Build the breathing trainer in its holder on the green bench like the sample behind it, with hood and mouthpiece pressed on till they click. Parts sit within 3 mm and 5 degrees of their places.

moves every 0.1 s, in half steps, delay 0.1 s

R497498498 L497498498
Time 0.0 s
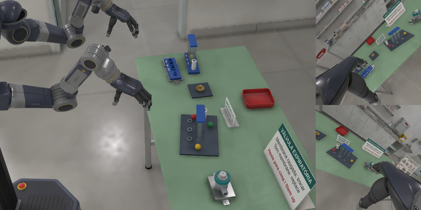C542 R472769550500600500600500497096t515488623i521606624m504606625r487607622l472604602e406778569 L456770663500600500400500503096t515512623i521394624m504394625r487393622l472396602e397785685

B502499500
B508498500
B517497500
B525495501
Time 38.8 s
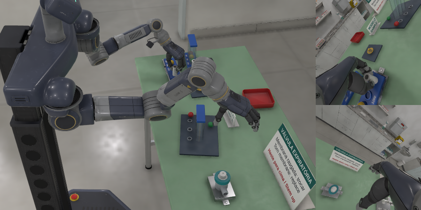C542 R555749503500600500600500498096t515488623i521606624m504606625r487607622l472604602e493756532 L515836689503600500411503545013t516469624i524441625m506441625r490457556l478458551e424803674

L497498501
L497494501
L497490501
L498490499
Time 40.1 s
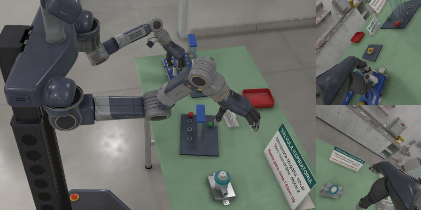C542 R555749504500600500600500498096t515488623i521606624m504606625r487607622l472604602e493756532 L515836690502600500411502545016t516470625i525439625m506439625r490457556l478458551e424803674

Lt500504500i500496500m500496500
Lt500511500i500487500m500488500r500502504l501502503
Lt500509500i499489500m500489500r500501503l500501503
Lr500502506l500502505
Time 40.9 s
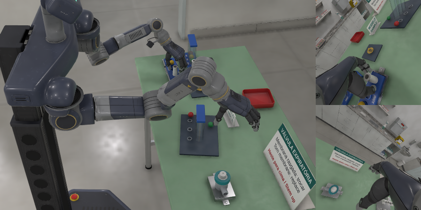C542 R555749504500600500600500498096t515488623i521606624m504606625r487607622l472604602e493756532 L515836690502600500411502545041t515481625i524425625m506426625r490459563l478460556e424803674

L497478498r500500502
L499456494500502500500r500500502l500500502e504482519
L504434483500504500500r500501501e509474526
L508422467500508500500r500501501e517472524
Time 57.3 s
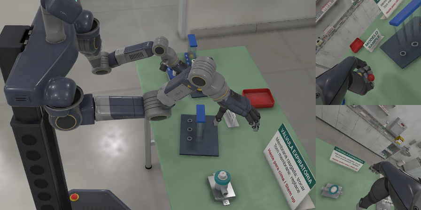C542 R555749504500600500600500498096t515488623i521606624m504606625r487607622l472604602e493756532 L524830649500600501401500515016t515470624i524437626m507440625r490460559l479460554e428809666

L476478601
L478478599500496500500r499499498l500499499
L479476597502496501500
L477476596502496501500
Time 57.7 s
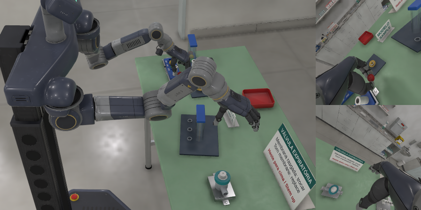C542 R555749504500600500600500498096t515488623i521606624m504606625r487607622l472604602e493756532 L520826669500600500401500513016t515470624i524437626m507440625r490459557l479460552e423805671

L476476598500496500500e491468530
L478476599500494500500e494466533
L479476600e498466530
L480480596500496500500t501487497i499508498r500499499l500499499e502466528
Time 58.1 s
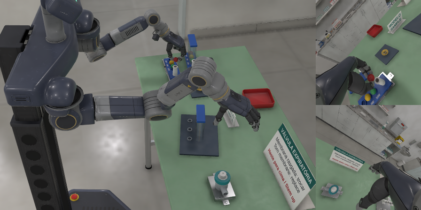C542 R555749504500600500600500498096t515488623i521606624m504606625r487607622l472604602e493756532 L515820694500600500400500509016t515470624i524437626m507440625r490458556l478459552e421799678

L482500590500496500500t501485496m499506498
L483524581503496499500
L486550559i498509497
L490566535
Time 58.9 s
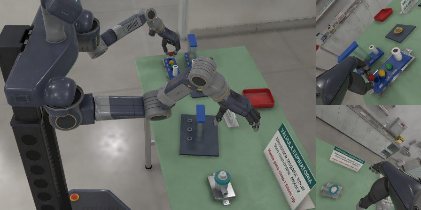C542 R555749504500600500600500498096t515488623i521606624m504606625r487607622l472604602e493756532 L510834719500600500400500505015t515469624i524437626m506441625r490457555l478458551e422797680

Lm500503499
hold
hold
hold
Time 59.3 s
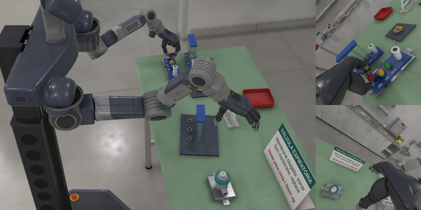C542 R555749504500600500600500498096t515488623i521606624m504606625r487607622l472604602e493756532 L510834719500600501400500505016t515469624i524436626m506440625r490457555l478458551e422797679

hold
hold
L498496496
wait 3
L498510499
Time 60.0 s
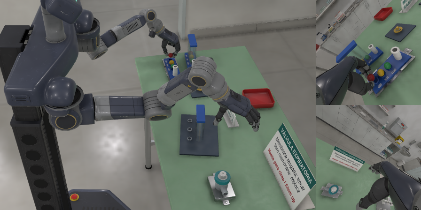C542 R555749504500600500600500498096t515488623i521606624m504606625r487607622l472604602e493756532 L510834718500600501400500505016t515469624i524436626m506441625r490457555l478458551e422797679

L497520501t501492498i499506498m500502499e498502499
L496522499t500497500i500502500m500501500e498502499
L496518499t500501500i500499500m500499500
L497512498t500502500i500498500m500498500
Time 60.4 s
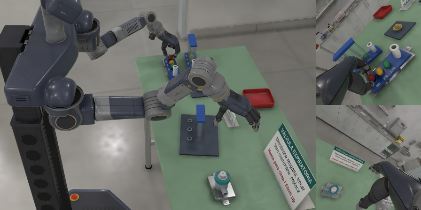C542 R555749504500600500600500498096t515488623i521606624m504606625r487607622l472604602e493756532 L509838719500600501400500505016t514470624i525436626m506440625r490457555l478458551e421798679

L498504499t500503500i500497500m500496500
L498500499t500504500i500496500m500495500
Lt500510500i499491500m500487500r500501504l501502503
Lt501508500l501503505
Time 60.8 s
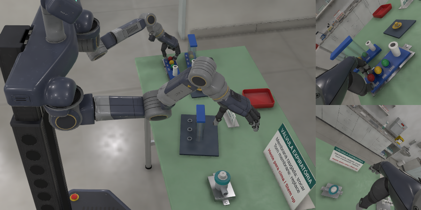C542 R555749504500600500600500498096t515488623i521606624m504606625r487607622l472604602e493756532 L509840719500600500400500505022t514472624i525433626m506437625r490457555l478458551e421799678

Lr500502507l501503505
Lm501498500r500501503l500501504
L498490499r500500502l500500504
L498470496r500500502
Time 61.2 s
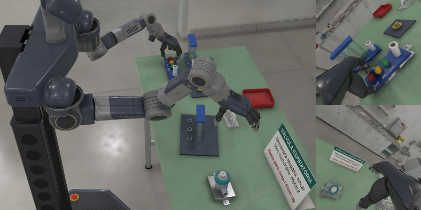C542 R555749504500600500600500498096t515488623i521606624m504606625r487607622l472604602e493756532 L509840719500600501400500505040t515481624i524425626m506425625r490460562l478461556e421799678

L498448492t500506500i500495500m500494500
L501428481t500508500i500493500m500492500r500500502
L506418463r500500502
L513426436r500500502e499488509
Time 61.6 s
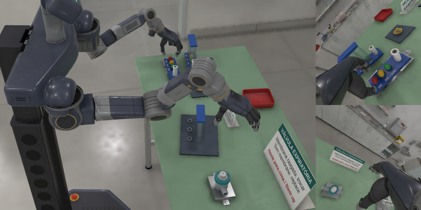C542 R555749504500600500600500498096t515488623i521606624m504606625r487607622l472604602e493756532 L510830717500600501400500505050t515486625i524421626m507420625r490460564l478461559e421797680

L518444415e501498503
L518466403e505510493
L520482397e509516487
L523488397e515516486
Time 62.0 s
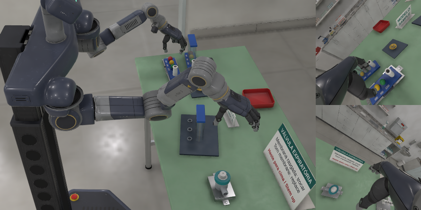C542 R555749504500600500600500498096t515488623i521606624m504606625r487607622l472604602e493756532 L513818700500600501400500505056t515489624i524418626m507417625r490460566l478461559e421797680

L522490398e519514486
L519490399e522514486
L519490396e525512488
L519490396498500499500e533508491
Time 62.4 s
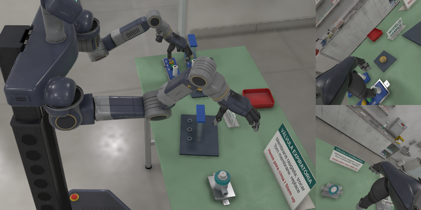C542 R555749504500600500600500498096t515488623i521606624m504606625r487607622l472604602e493756532 L518816681500600501400500505056t515489624i524418626m507417625r490460566l478461559e424800677

L520488397e539504493
L522488398e546500493
L522490398e555496492
L521490396e561494489
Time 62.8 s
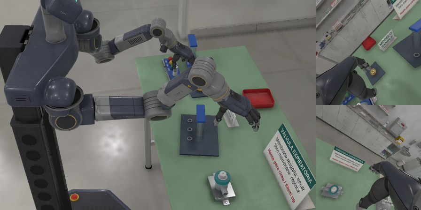C542 R555749504500600500600500498096t515488623i521606624m504606625r487607622l472604602e493756532 L523814659500600500400500505056t515489624i524418626m507417625r490460566l478461559e432801675

L521490396e566492485
L519490396e569490482
L519488396e572488477
L519490396e575486472
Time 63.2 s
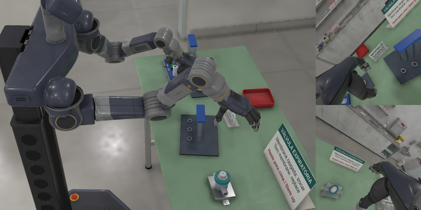C542 R555749504500600500600500498096t515488623i521606624m504606625r487607622l472604602e493756532 L529812633500600500400500505056t515489624i524418626m507417625r490460566l478461559e446800672

L519490396e577482466
L519490396500498500500e577480459
L521488400e575478452
L521488407e566478451
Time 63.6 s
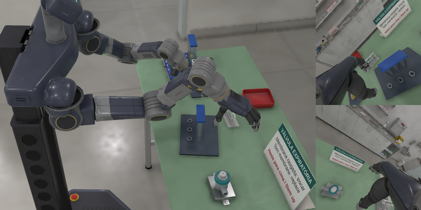C542 R555749504500600500600500498096t515488623i521606624m504606625r487607622l472604602e493756532 L533810610500600500400500504056t515489624i524418626m507417625r490460566l478461559e462796665

L518490422e554480454
L511492442e538484466
L505494465
L500494486
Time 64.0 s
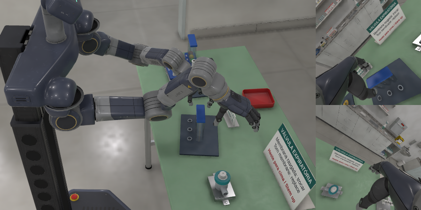C542 R555749503500600500600500498096t515488623i521606624m504606625r487607622l472604602e493756533 L537808593500600501400500504056t515489624i524418626m507417625r490460566l478461559e475791655

hold
hold
hold
hold
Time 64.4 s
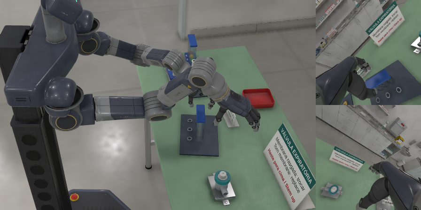C542 R555749504500600500600500498096t515488623i521606624m504606625r487607622l472604602e493756532 L538807591500600500400500504056t515489624i524418626m507417625r490460566l478461559e476791654

hold
L499500502
hold
L497500501
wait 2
L498520499
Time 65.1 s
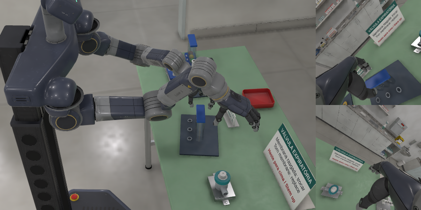C542 R555749504500600500600500498096t515488623i521606624m504606625r487607622l472604602e493756532 L538807592500600500400500504056t515489624i524418626m507417625r490460566l478461559e476791654

L499540497t500495500i500504500m500504500
L498544499t500494500i500505500m500505500
L500536500498500499500i500505500m500505500
L498522499t500496500i500506500m500505500
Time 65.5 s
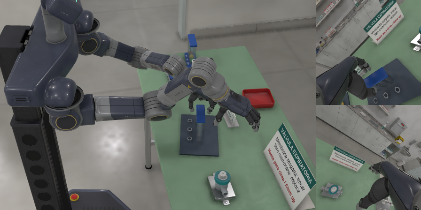C542 R555749504500600500600500498096t515488623i521606624m504606625r487607622l472604602e493756532 L538814591500600500400500504049t515485625i524421626m507421625r490460566l478461559e473794654

L498508499t500496500i500507500m500505500
Lt500496500i500507500m500505500
L497500501t500496500i500507500m500505500
Lt500496500i500507500m500505500
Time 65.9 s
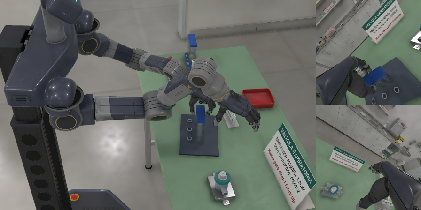C542 R555749504500600500600500498096t515488623i521606624m504606625r487607622l472604602e493756532 L538817591500600500400500504037t515480625i524429626m507427625r490460566l478461559e471796654

Lt500499500i500502499m500505500
L497496501t500500499m500505500
L498480503t500498499i499504499m500500499
L495462514t500491499i499506499m500501499r500500499
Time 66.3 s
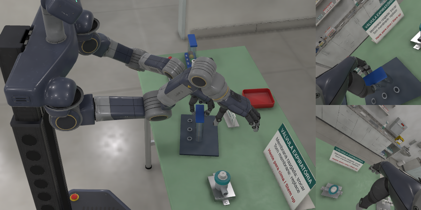C542 R555749504500600500600500498096t515488623i521606624m504606625r487607622l472604602e493756532 L538817591500600500400500504033t515480625i524432625m507432626r490460566l478461559e471796654

L489458541500498500500t501486498i499508499m500504498r500500497l501500498e496484527
L481462570500496500500t501483497i499509498m499507498e478490543
L477470589500494500500r500500497l501499497e461500549
L476476598500494500500r500500497e453506547
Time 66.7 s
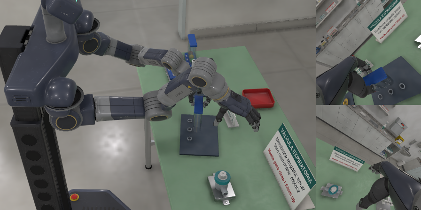C542 R555749503500600500600500498096t515488623i521606624m504606625r487607622l472604602e493756532 L536810600500600500400500502030t515478624i524434626m506432625r490460564l479461558e469794659

L475478599500494500500t502484497l501500498e449506545
L477476596r500500497l500500498e450502541
L477476596502496501500e452498537
L477476596502494501500r500499497l500500498e453496533
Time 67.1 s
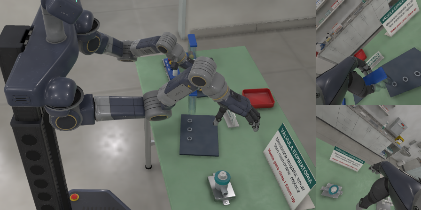C542 R555749504500600500600500498096t515488623i521606624m504606625r487607622l472604602e493756532 L531805622501600499400501498030t515478625i524434626m506433625r490460560l479460555e458795669

L477476596500494500500e455496530
L477478596499494502500r500499498l500499498e455496527
L475480595501494503500e458494525
L475480595502494501500e458494522
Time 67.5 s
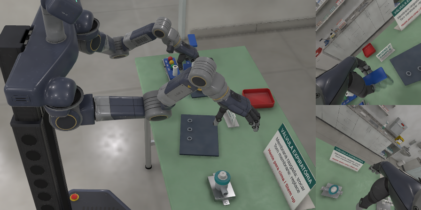C542 R555749504500600500600500498096t515488623i521606624m504606625r487607622l472604602e493756532 L527800643500600499400500494030t515478625i524434626m506433625r490459558l479460553e447795676

L475480595500494500500r500499499l500499499e459494520
L475480595500494500500e465490519
L475478595e469486520
L477478593502496501500e473484518
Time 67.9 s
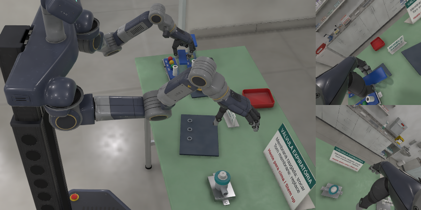C542 R555749504500600500600500498096t515488623i521606624m504606625r487607622l472604602e493756532 L521796664500600499401500490030t515478625i524434626m506433625r490458556l478458551e437794680

L475478592500494500500e476482517
L475478592500494500500e476480517
L475480595500494500500e480478518
L478484594502494501500
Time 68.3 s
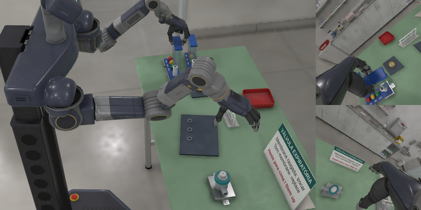C542 R555749504500600500600500498096t515488623i521606624m504606625r487607622l472604602e493756532 L516792685499600499401499486030t515478625i524434626m506433625r490458556l478458551e431790684

L480504588502494501500
L483528581
L487552557501496498500
L493566531
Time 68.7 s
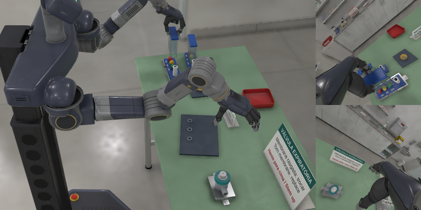C542 R555749504500600500600500498096t515488623i521606624m504606625r487607622l472604602e493756532 L512793705499600499402499482030t515478625i524434626m506433625r490458556l478458551e428788686

L496558512e487524484
L499540502
L498520496
L498506496500500500500
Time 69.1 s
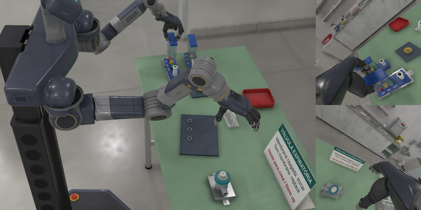C542 R555749504500600500600500498096t515488623i521606624m504606625r487607622l472604602e493756532 L512806710499600499402499481030t515478625i524434626m506433625r490458556l478458551e425793682

hold
hold
hold
L498496496
L498494496
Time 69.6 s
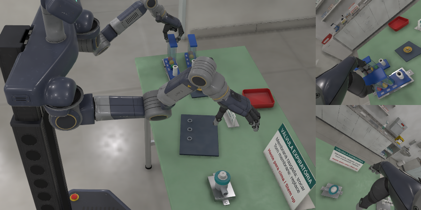C542 R555749504500600500600500498096t515488623i521606624m504606625r487607622l472604602e493756532 L512807710499600499402499481030t515478625i524434626m506433625r490458556l478458551e424794682

L498494496
hold
hold
hold
L497502498500498500500
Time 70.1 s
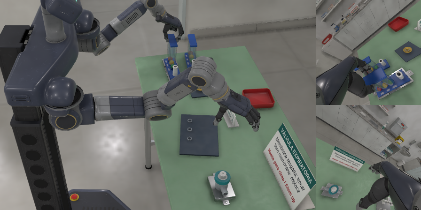C542 R555749504500600500600500498096t515488623i521606624m504606625r487607622l472604602e493756532 L512806710499600499402499481030t515478625i524434626m506433625r490458556l478458551e425794682

L496506499500494500500
L496512499
L496518499
L498520499
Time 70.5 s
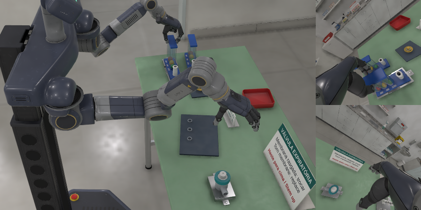C542 R555749504500600500600500498096t515488623i521606624m504606625r487607622l472604602e493756532 L512809710499600499402499479030t515478625i524434626m506433625r490458556l478458551e424795681

L498520499
L497518498
L497518498
L498510496
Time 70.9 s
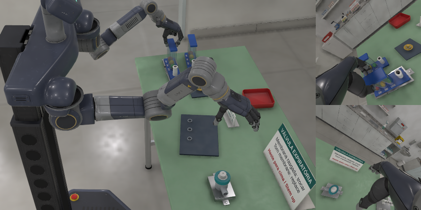C542 R555749504500600500600500498096t515488623i521606624m504606625r487607622l472604602e493756532 L511813710499600499402499479030t515478625i524434626m506433625r490458556l478458551e423797679

hold
L497500498
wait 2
L498506499
L498510499
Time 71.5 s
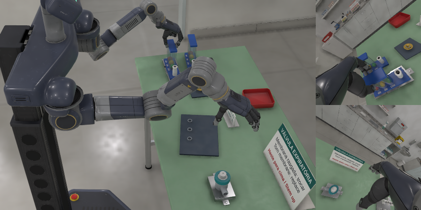C542 R555749504500600500600500498096t515488623i521606624m504606625r487607622l472604602e493756532 L511814710499600499402499479030t515478625i524434626m506433625r490458556l478458551e423798678

L497512498
L497514498
L497516498
L497514498
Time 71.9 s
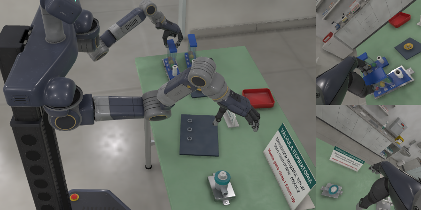C542 R555749503500600500600500498096t515488623i521606624m504606625r487607622l472604602e493756532 L511815710500600499402500478030t515478625i524434626m506433625r490458556l478458551e423799678

L497506498
L497500498
L497494498
L495488497
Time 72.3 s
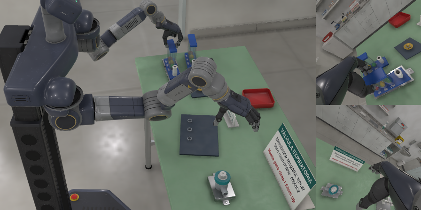C542 R555749504500600500600500498096t515488623i521606624m504606625r487607622l472604602e493756532 L511815710499600499402499479030t515478625i524434626m506433625r490458556l478458551e423798678

L497488498
L497490498
hold
hold
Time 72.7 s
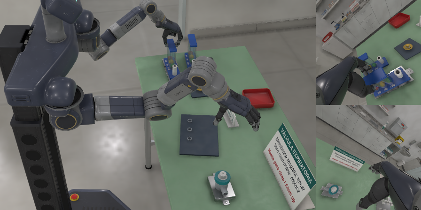C542 R555748504500600500600500498096t515488623i521606624m504606625r487607622l472604602e493756532 L511813710499600499402499479030t515478625i524434626m506433625r490458556l478458551e423798679

hold
L498504499
L498510499t500488497i499507498m500505498r500499500
Lt500496499i500502499m500502499
Lt500501500i500499500m500499500r500501500
